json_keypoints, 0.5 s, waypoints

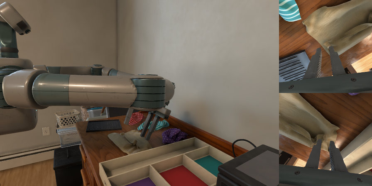R 575 -267 73, -41 6 -91, 25 -95 -18, 22. L 578 -56 73, -41 -7 -91, -38 -89 24, 22. Base. Camera 158 -876 423, 52 84 -18, 85 -52 2
{"right": {"points": [623.9, -274.2, 182.2, 569.3, -246.6, 76.8, 579.7, -286.5, 69.3]}, "left": {"points": [627.6, -47.8, 182.3, 570.1, -74.7, 78.3, 585.9, -37.2, 68.3]}, "base": [0.0, 0.0, 0.000]}

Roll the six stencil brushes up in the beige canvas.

{"right": {"points": [589.8, -277.1, 195.7, 591.8, -256.4, 75.7, 586.0, -298.0, 75.7]}, "left": {"points": [625.2, -54.8, 194.8, 624.7, -75.2, 74.7, 624.8, -33.3, 74.9]}}
